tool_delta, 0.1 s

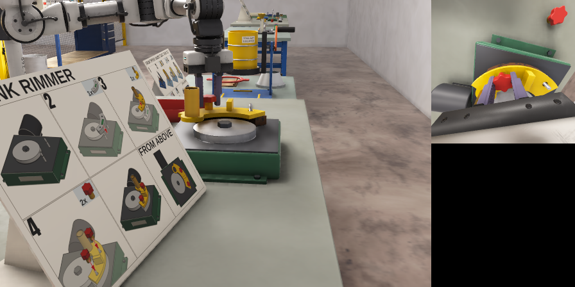R -18 255 1131, 1 100 0, 95 -1 32, 32. Base. Camera 369, 0 31 95, 100 1 0

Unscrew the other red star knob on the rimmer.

R502501499500499441468 B500500500
